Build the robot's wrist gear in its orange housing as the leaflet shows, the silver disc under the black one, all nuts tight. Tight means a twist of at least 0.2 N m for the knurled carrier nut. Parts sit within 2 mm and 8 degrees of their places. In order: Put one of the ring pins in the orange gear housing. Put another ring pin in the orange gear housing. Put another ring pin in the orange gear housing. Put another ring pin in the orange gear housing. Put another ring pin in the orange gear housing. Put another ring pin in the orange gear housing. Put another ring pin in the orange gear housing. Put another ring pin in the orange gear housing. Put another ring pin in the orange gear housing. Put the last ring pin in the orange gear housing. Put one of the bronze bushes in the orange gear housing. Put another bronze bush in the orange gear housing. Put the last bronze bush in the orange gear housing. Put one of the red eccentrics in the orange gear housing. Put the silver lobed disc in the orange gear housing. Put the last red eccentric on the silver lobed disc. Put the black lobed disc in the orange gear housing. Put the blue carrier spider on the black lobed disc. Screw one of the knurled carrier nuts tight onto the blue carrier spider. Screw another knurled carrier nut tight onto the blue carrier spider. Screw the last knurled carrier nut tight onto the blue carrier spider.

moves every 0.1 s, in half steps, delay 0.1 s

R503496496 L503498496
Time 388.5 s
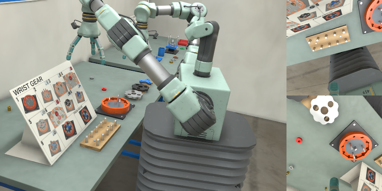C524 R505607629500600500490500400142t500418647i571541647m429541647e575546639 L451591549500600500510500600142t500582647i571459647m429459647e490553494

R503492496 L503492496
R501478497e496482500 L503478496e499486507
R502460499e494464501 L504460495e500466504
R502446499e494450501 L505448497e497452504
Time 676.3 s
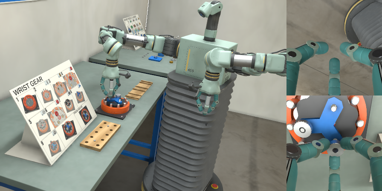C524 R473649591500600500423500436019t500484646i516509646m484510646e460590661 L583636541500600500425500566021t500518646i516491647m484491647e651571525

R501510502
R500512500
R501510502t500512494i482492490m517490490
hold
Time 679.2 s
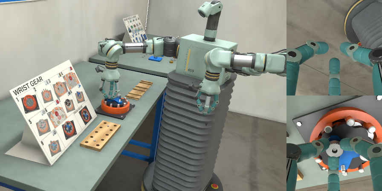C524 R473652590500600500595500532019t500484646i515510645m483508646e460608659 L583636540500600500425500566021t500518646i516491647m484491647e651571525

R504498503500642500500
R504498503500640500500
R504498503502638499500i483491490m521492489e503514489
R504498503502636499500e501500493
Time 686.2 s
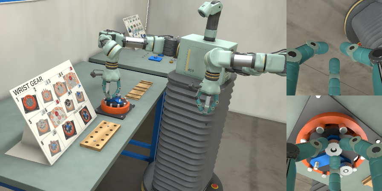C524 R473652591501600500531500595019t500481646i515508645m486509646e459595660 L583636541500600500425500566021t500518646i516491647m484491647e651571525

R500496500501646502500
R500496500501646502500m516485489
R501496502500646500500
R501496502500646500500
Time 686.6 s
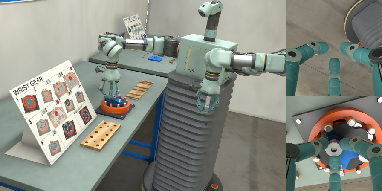C524 R473652590500600500593500537020t500482646i515509646m485510646e459600659 L583636541500600500425500566021t500518646i516491647m484491647e651571525

R499496503500646500500
R499496503500646500500
R499496503500646500500m516484488
R501496502500646500500
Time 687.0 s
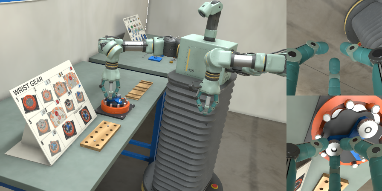C524 R473652590500600500588499453020t500482646i515509646m485510646e459604659 L583636540500600500425500566021t500518646i516491647m484491647e651571525

R501496502500646500500
R499496503500648500500
R499496503500648500500
R501496502500638500500
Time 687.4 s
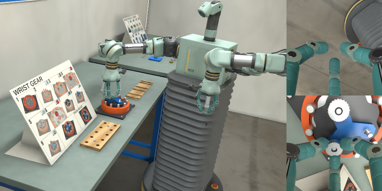C524 R473652590500600499520499402020t500482646i515509646m486509646e460609658 L583636541500600500425500566021t500518646i516491647m484491647e651571525

R502496504500598500500m515483489
hold
hold
hold
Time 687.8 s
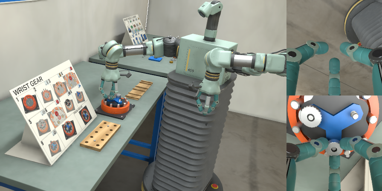C524 R473652590500600499467499406020t500482646i515509646m486509646e461613657 L583636540500600500425500566021t500518646i516491647m484491647e651571525

hold
Rt500508497i492495496m508492495
R502496504500490500500t500499500i500499500m501500500
R502496504501450502500t500499500i501501500m499501500
R501498502501404502500t500498500i502501500m498501500
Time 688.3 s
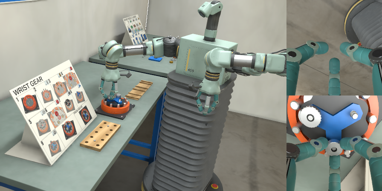C524 R473652590500600499467499405021t500481647i516509646m485510647e461613657 L583636540500600500425500566021t500518646i516491647m484491647e651571525

R501498502500370500500t500497499i503501499m497501499
R501498502502356499500t500497500
R501496502500354500500m498501500
R503496501500354500500i501501500m497501500
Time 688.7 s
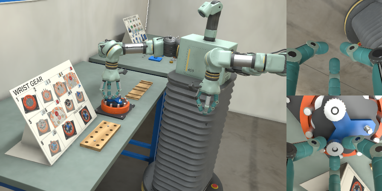C524 R473652591500600500531500405028t500477646i519511646m482511646e460609658 L583636541500600500425500566021t500518646i516491647m484491647e651571525

R503496501500354500500
R503498501500354500500t500499500i501501501
R503498501500354500500
R503498501500354500500
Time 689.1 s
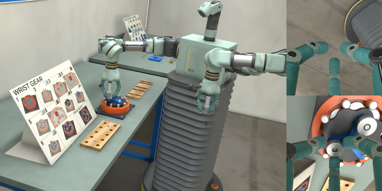C524 R473652590500600500593500464031t500477647i520512646m480512646e459603659 L583636541500600500425500566021t500518646i516491647m484491647e651571525

R503496501500354500500
R501496502500354500500
R501496502500354500500
R501496502500352500500
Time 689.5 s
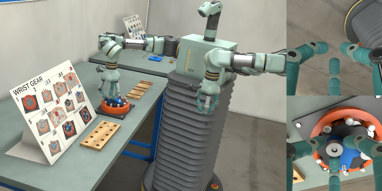C524 R473652590500600501588499548032t500476647i521512647m480512646e459599659 L583636541500600500425500566021t500518646i516491647m484491647e651571525

R504496503500352500500
R504496503500354500500
R503498501497354499500
R503498501499354498500
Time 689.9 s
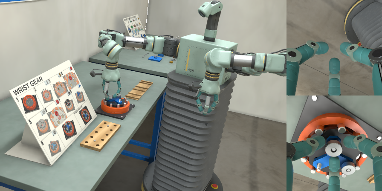C524 R473652591500600501519499598032t500476647i521512647m480512646e459594659 L583636541500600500425500566021t500518646i516491647m484491647e651571525

R503498501500354500500
R501496502500354500500
R503496501500354500500
R501496502500352500500
